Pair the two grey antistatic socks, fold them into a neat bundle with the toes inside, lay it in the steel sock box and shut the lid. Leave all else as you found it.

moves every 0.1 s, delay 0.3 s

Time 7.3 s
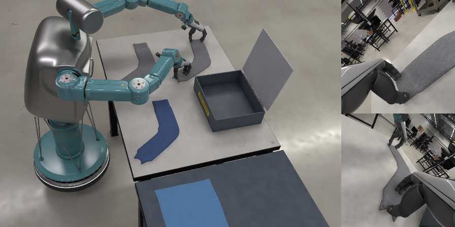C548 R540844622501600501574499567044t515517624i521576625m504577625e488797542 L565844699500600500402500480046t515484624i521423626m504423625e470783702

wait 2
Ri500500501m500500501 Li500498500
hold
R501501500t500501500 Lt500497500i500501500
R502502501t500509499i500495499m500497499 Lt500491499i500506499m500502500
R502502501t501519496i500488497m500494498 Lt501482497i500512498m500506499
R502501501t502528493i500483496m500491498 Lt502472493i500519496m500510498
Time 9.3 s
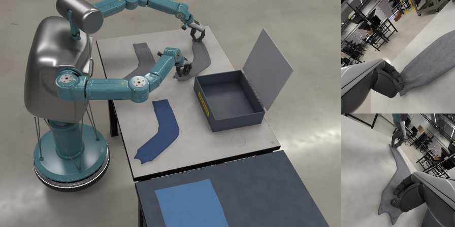C548 R542844625501600501574499567013t515535624i521561625m504563625e488797545 L565844699500600500402500480000t516457621i521443624m504441623e470783702

R502500502t502516492 Lt503482492i499516494m500505499
R502500502i499488495m500497499 L500500500t503481491i499517493m500505499
Rt500490505i500502502m500501503 L500500500t502480490i498518492
Rt500491505 Li499519492m500505498
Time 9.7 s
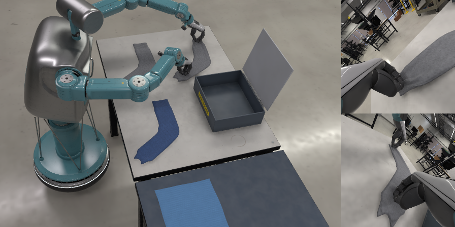C548 R543844625501600501574499567000t516549619i521557623m504556622e488797546 L565844699500600500402500480000t516456621i521443624m504445622e470783702

Rt500493505i501501502m500500503 Lt503479490
Rt500499502i501498501m500497501
Rt500502501i500497501m500496501 Lm501505498
Rt500504500i500496500m500495500 Li503520492
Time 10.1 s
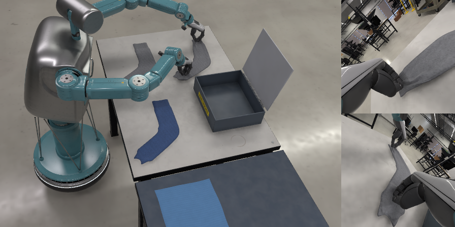C548 R543844626501600501574499567000t515543623i520558625m504556624e488797547 L565844699500600500402500481000t513456621i516443624m504447623e470783702

Ri500494500m500495500 Lt505478490
Rt500504500i500494500m500494500 Lm501506497
Ri500493499m500495500
Rt501506498m500497499 Li495519491m500507497
